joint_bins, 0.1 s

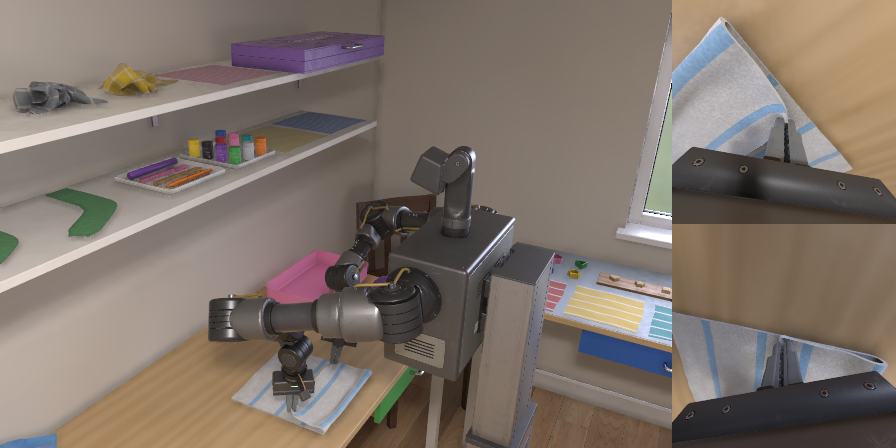R joints 78 21 -119 106 -54 -28 55, 444 -141 29, 16 7 -98, -89 -43 -17, 2. L joints 78 18 -121 107 -53 -28 125, 429 117 29, 14 -10 -98, 76 65 4, 3. Torso joints 791. Base. Camera -364 1251 1152, 47 -80 -38, -86 -51 2

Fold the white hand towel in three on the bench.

128 128 128 128 128 128 128 75 128 128 128 128 128 128 128 75 128 128 128 128
